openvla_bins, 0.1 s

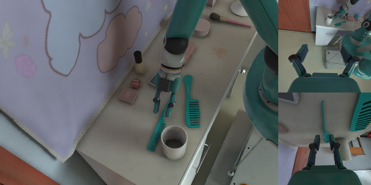R 77 57 856, -12 87 47, 91 29 -29, 29. L 398 264 336, -56 -10 82, 51 -82 25, 96. Camera 796, -11 -53 -84

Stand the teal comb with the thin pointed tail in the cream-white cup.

128 129 130 128 128 128 77 128 128 128 128 128 128 255
